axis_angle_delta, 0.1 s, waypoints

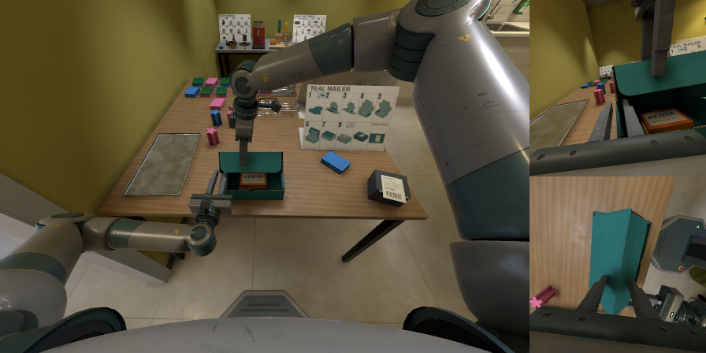R 588 76 965, 0 13 -99, -100 -1 0, 52. L 565 164 898, 100 -3 -8, -3 -100 -2, 24. Base. Head 0 50. Camera 131 1 1401, 64 0 -77, 0 -100 0

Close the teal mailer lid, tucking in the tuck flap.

right position: 0.1 0.0 -0.3; rotation: 0.85 0.50 -0.16 0.2; gripper: 5.1
left position: -2.1 2.2 0.0; rotation: -0.41 0.86 -0.32 4.2
base: 0.0 0.0 0.0
head: 0.2 0.0
